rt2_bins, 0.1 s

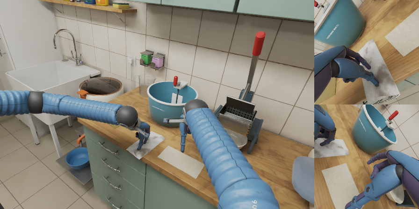R 774 -353 122, 0 0 -100, 87 50 0, 84, tips 15 -26 139, 15 111 142, 6 34 80, -9 31 70. L 717 -174 23, -4 0 -100, -100 -9 4, 18, tips 15 -18 145, 15 -68 143, 6 -34 80, -8 -32 71. Camera 179 -591 669, 72 46 -52, 57 -82 6

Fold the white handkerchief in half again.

0 128 128 128 128 128 128 70 128 128 128 128 128 128 128 128 128 128 128 128 124 128 131 128 117 125 204 129 127 128 128 129 127 128 128 128 128 128 128
